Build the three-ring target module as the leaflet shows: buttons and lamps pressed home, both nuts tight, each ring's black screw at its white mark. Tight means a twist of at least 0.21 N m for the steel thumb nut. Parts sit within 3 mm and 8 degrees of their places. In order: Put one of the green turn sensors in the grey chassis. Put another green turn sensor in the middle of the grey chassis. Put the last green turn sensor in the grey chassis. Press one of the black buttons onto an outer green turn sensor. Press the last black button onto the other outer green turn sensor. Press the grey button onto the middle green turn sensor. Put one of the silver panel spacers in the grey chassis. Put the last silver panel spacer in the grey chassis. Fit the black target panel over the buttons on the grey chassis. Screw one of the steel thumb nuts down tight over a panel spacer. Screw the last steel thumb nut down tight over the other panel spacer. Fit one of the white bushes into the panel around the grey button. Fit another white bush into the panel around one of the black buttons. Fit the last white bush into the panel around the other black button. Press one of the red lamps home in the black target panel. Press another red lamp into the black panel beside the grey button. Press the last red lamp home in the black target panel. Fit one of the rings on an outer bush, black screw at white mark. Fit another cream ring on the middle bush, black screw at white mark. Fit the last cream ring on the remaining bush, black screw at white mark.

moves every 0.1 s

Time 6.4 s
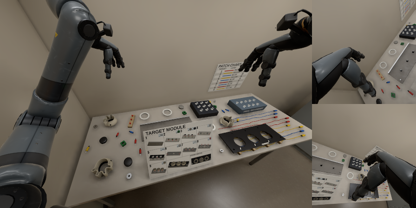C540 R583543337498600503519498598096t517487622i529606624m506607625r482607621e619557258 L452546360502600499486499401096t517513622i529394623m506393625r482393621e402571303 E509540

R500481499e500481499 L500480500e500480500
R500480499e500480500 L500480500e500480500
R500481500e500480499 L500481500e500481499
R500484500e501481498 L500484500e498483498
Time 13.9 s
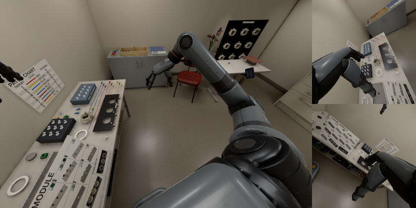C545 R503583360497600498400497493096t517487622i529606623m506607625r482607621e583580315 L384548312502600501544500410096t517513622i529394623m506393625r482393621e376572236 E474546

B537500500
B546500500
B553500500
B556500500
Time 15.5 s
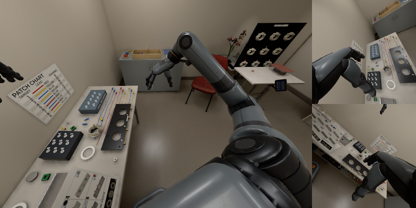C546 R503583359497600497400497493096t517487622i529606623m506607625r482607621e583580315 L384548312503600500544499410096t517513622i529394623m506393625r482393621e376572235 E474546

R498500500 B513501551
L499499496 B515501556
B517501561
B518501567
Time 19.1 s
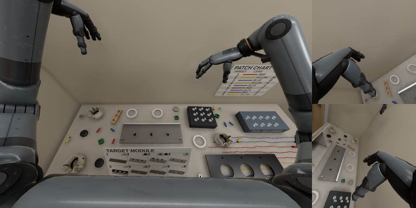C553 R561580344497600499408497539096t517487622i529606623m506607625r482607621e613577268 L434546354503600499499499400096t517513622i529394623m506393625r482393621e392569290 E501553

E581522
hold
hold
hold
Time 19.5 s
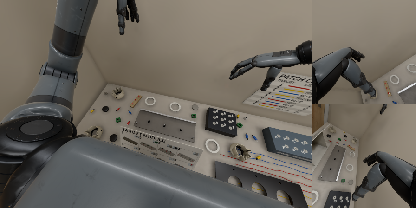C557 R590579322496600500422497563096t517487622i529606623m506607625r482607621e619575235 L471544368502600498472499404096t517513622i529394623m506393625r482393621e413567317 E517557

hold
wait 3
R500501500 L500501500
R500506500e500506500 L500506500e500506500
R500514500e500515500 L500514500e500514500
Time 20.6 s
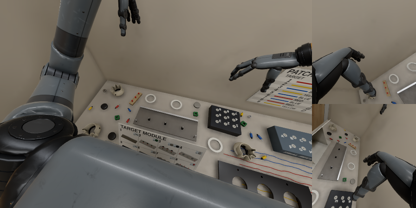C557 R591580322496600500422498563096t517487622i529606623m506607625r482607621e619576234 L471546368502600498472499404096t517513622i529394623m506393625r482393621e413568317 E517557

R500520500e500522501 L500520499e500521500
R500521499e500522500 L500521499e500521500
R500520499e500521500 L500519500e501520501
R500513500e500517502 L500513500e502515502
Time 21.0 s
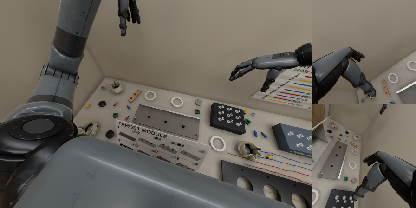C557 R591580322496600500422497563096t517487622i529606623m506607625r482607621e619576234 L471545368502600498472499404096t517513622i529394623m506393625r482393621e413568317 E517557

hold
hold
hold
R499501499
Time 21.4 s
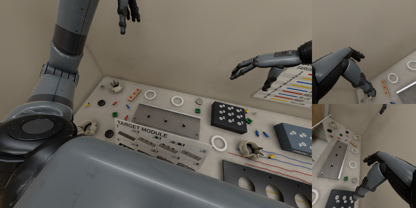C557 R591579322496600500422497563096t517487622i529606623m506607625r482607621e619576235 L471544368502600498472499404096t517513622i529394623m506393625r482393621e413567317 E517557

hold
hold
L500503501500502501500
L501509500499506503500e495500497
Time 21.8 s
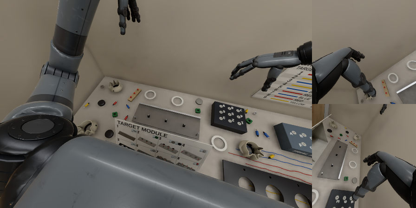C557 R590579322496600500422497563096t517487622i529606623m506607625r482607621e619576235 L471544368502600498471499404096t517513622i529394623m506393625r482393621e413568317 E517557

L501516499497511505500e490499495
L501524498496516506500e485498492
L500533497495521508500e480497488
L499541495494525508500e477495485
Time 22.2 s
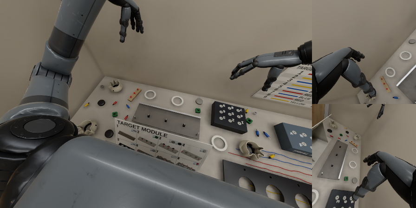C557 R590579322496600500422497563096t517487622i529606623m506607625r482607621e619576235 L471555367490599494449490414096t517513622i529394623m506393625r482393621e407566314 E517557

L497547492492528507500e474494482
L494554487490531505500e472491479
L491558483488531501500e471487476
L487561478487530497500e471483473
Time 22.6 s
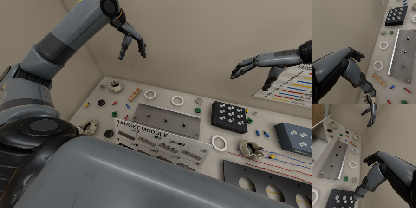C557 R590578322496600500422497563096t517487622i529606623m506607625r482607621e619575235 L469577362478597487419474448096t517513622i529394623m506393625r482393621e395562305 E517557

L484561473487528493500e473480471
L481559470489524489500e476476471
L478556469491519486500e479472471
L476550470493512485500e484471473
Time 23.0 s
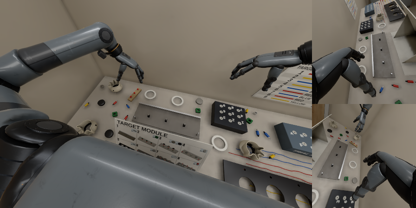C557 R590579322496600500422497563096t517487622i529606623m506607625r482607621e619575235 L462601351483596479404479482096t517513622i529394623m506393625r482393621e384552293 E517557

Re500500500 L473545472496506485500e487467474
L469541475500500486500e492468476
L467534481503496489500
L465529486506493494500
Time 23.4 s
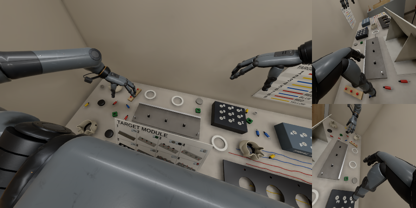C557 R590578322496600500422497563096t517487622i529606623m506607625r482607621e619575235 L448621339505597477401502488096t517513622i529394623m506393625r482393621e380538282 E517557

L462526488507491498500
L461521490508491501500
L463517493508491504500
L465514495507492505500
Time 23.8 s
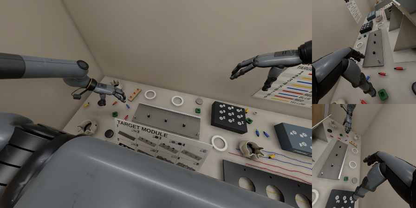C557 R590578322496600500422497563096t517487622i529606623m506607625r482607621e619575235 L433631335507599488403504476096t517513622i529394623m506393625r482393621e383525277 E517557

L471510495506494505500
L478506496505496505500
L487503497502498504500
L494501499
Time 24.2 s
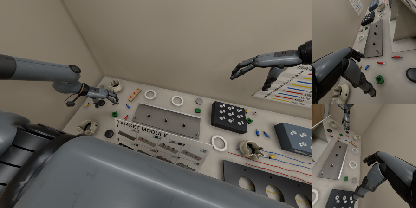C557 R590578322496600500422497563096t517487622i529606623m506607625r482607621e619576235 L422634333501600497405500468096t517513622i529394623m506393625r482393621e384520276 E517557

L498500500500500500500
L500500500
hold
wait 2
Lr501516502
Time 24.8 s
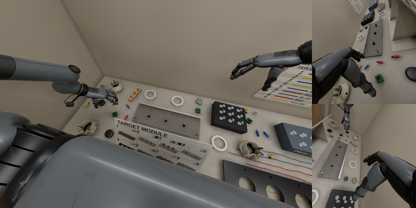C557 R590578322496600500422497563096t517487622i529606623m506607625r482607621e619576235 L421635333500600497405499468096t517513622i529394623m506393625r482393621e384520276 E517557

Lr504543493
Lr505562466
Lr503548448
Lr501523455
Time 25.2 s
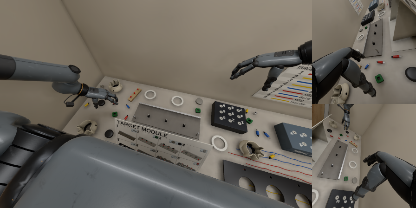C557 R590578322496600500422497563096t517487622i529606623m506607625r482607621e619576235 L421635333500600497405499468096t517513622i529394623m506393625r487456591e384520276 E517557

Lr500504477
Lr500500492
Lt500499501i500501501m500502500
L500506500t500493502i499507501m500507500
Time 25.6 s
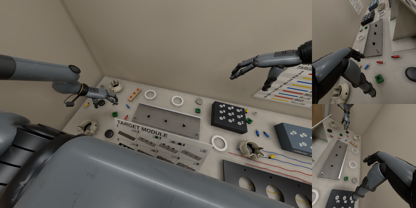C557 R590578322496600500422497563096t517487622i529606623m506607625r482607621e619576235 L421635333500600497405499468096t517513622i529394624m506393625r487460567e384520276 E517557

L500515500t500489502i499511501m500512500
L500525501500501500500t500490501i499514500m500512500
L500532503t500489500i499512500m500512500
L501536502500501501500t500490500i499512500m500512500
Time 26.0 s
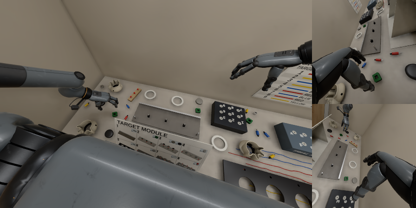C557 R590578322496600500422497563096t517487622i529606623m506607625r482607621e619576235 L421645334500600497405499469075t517500624i528410624m506407625r487460567e381530278 E517557

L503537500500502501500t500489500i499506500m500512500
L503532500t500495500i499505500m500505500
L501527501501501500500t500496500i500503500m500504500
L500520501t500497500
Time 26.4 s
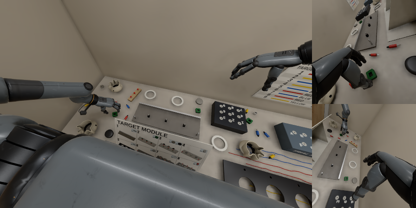C557 R590578322496600500422497563096t517487622i529606623m506607625r482607621e619576235 L422659334500600497404499471058t517491624i527418625m506417625r487460567e378545279 E517557

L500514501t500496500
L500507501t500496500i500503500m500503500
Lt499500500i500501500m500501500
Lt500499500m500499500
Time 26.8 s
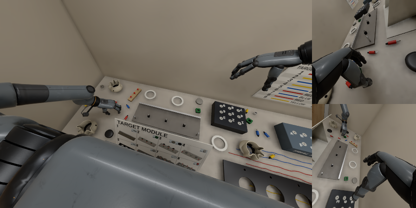C557 R590578322496600500422497563096t517487622i529606623m506607625r482607621e619576235 L422663335500600497404499471051t517488624i527420625m506420625r487460567e378549279 E517557

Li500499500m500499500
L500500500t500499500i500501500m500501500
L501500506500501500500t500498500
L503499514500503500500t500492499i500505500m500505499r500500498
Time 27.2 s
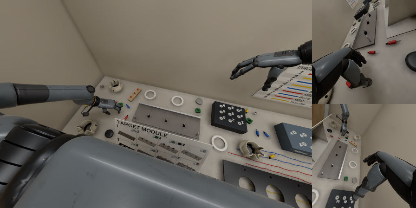C557 R590578322496600500422497563096t517487622i529606623m506607625r482607621e619576235 L422663336500600497404499472050t517487624i527420625m506420625r487460567e378550279 E517557

L506498524500504500500t500499500i500501500m500501500r500501500
L509498531500504500500r500500501e506518514
Re500498499 L508498531500504500500t500503500r500500501
L507498527500504500500t500501500
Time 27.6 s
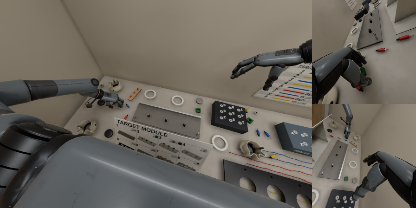C557 R590578322496600500422497563096t517487622i529606623m506607625r482607621e619575235 L425662347500600497402499478047t517485624i526422625m506422625r487460567e380556284 E517557

L505499519501503500500
L504501512501502500500
L502499507
hold
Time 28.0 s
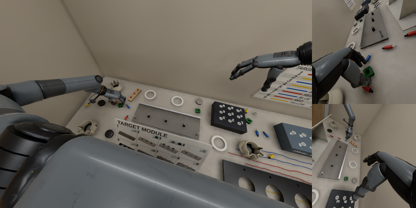C557 R590579322496600500422497563096t517487622i529606623m506607625r482607621e619576235 L427663354500600498402499481048t517485624i526422625m506421625r487460567e382562287 E517557

L500500500
hold
hold
L501501500500501500500
L502503502499501500500
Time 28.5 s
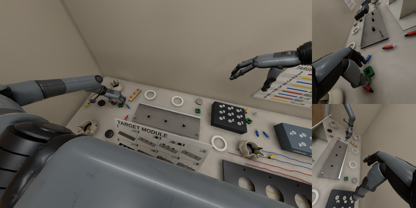C557 R590579322496600500422497563096t517487622i529606623m506607625r482607621e619576235 L427663354500600498402499482048t517485624i526422625m506421625r487460567e382562287 E517557

L503504502
L502505502
L501505501
L500505500
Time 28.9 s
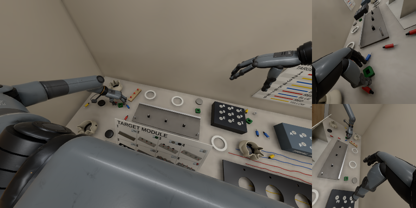C557 R590579322496600500422497563096t517487622i529606623m506607625r482607621e619576235 L428665355500600497402499482048t517485624i526422625m506421625r487460567e383564288 E517557

L500505500
L500506500
L500505500
L500504500
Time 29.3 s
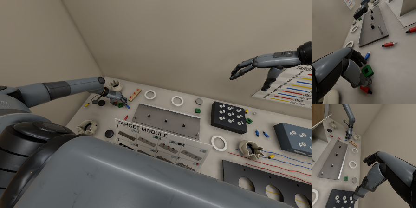C557 R590579322496600500422497563096t517487622i529606623m506607625r482607621e619576235 L428668355500600497402499482048t517485624i526422625m506421625r487460567e384566289 E517557

L500503500
hold
L500501499
L500501499
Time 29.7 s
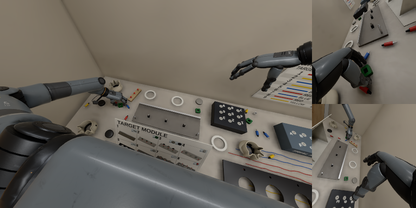C557 R590579322496600500422497563096t517487622i529606623m506607625r482607621e619576235 L428669355500600497402499482048t517485624i526422625m506421625r487460567e384567289 E517557

L500502499
hold
hold
L500500500
L500501500
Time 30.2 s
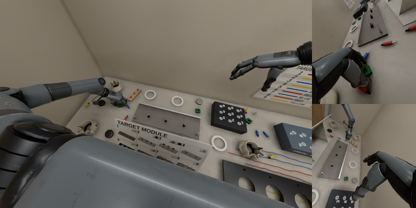C557 R590579322496600500422497563096t517487622i529606623m506607625r482607621e619576235 L428669355500600497402499482048t517485624i526422625m506421625r487460567e384567289 E517557

hold
L500501500
L500501500
L500502500
hold
L500500500m500499500
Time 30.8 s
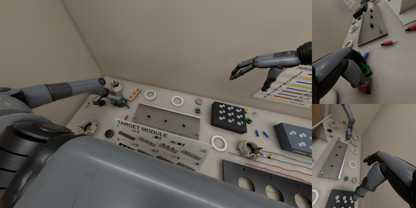C557 R590579322496600500422497563096t517487622i529606623m506607625r482607621e619576235 L428670355500600497402499482048t517486624i526422625m506422624r487460567e384568289 E517557

Li500499500
hold
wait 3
L501500500t500495500i500504500m500504500
L501499500i500505500m500505500
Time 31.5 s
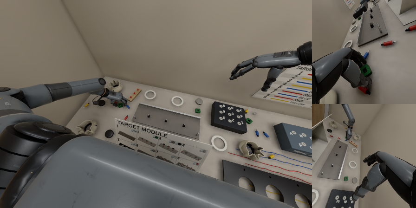C557 R590579322496600500422497563096t517487622i529606623m506607625r482607621e619576235 L428670355500600497402499482047t517485624i526421625m506422624r487460567e384568289 E517557

Lt500495500
Lt500496500i500505500m500505500
Lt500496500i500505500m500505500
Lt500496500i500505500m500505500
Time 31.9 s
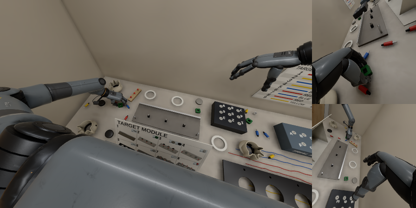C557 R590579322496600500422497563096t517487622i529606623m506607625r482607621e619576235 L428669355500600497402499482035t517479624i526428625m506428624r487460567e384568289 E517557

Lt500496500i500505500m500505500
Lt500501500i500505500m500502500
Lt500493498i500503499m500502499r500500499
Lt501485497i500505499m500505498r500500497
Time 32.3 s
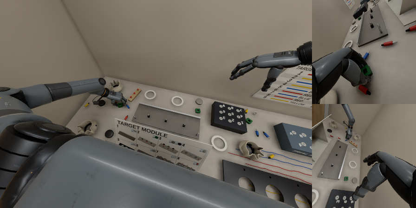C557 R590579322496600500422497563096t517487622i529606623m506607625r482607621e619576235 L428669355500600497402499482031t517479624i525432625m506431625r487460566e384568289 E517557

L500499500t502478495i499507498m500508497
L500492500500501500500t502480495i499508498r500500497
L500482500t502480495i499511497m500510497r500500497
L501472500501501500500t502481495r500500497
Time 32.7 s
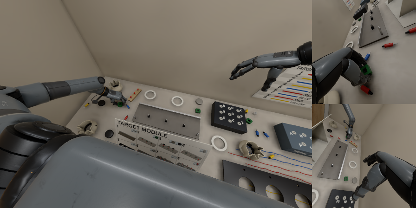C557 R590579322496600500422497563096t517487622i529606623m506607625r482607621e619576235 L428667355500600497401499483029t517476623i526431625m506431624r487460563e383565288 E517557

L502466499500502500500r500500497
L506467497500503500500
L512474494500504500500r500499497
L521484490500505500500
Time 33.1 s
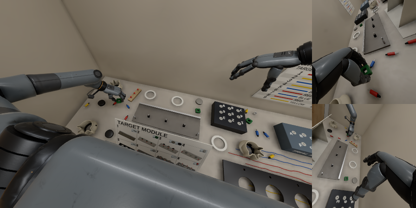C557 R590579322496600500422497563096t517487622i529606623m506607625r482607621e619576235 L430653354499600498401499486029t517476623i526431625m506431624r487460560e381555286 E517557

L529492487499507500500
L533497485499508499500r500499498
L535499484500507499500
L535499484500507500500e504503507
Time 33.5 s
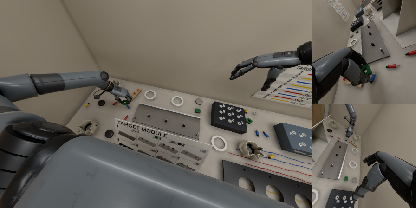C557 R590579322496600500422497563096t517487622i529606623m506607625r482607621e619576235 L445650347499600497400499498029t517476623i526431625m506431624r487458557e381556287 E517557

L535498484500508500500
L536499485500508499500
L536500485500508499500
L536501485500508500500
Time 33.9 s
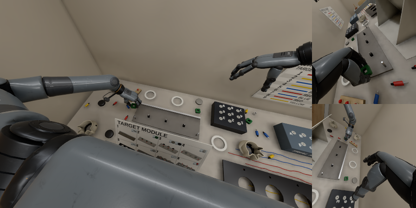C557 R590579322497600500422497563096t517487622i529606623m506607625r482607621e619576235 L461650340499600497401500510029t517476623i526431625m506431624r487458556e384560291 E517557

L536502485500508500500
L536501484500508500500
L535501484500507500500
L531502486501506500500e511512511
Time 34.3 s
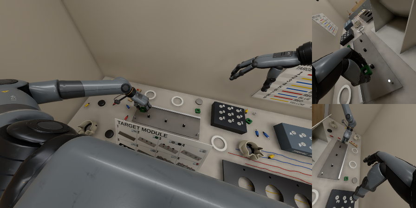C557 R590579322497600500422497563096t517487622i529606623m506607625r482607621e619576235 L476651334499600497402499522029t517476623i526431625m506431624r487458556e388567296 E517557

L524503489500505500500
L514506494500503499500
L505508497
L501506498
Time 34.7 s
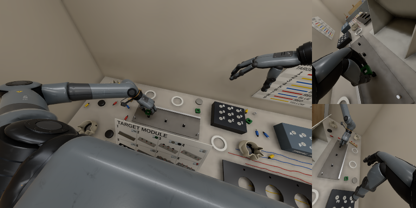C557 R590579322496600500422497563096t517487622i529606623m506607625r482607621e619576235 L483653330499600498404500527029t517476623i526431625m506431624r487458556e392571298 E517557

hold
hold
hold
L500501500500500501500
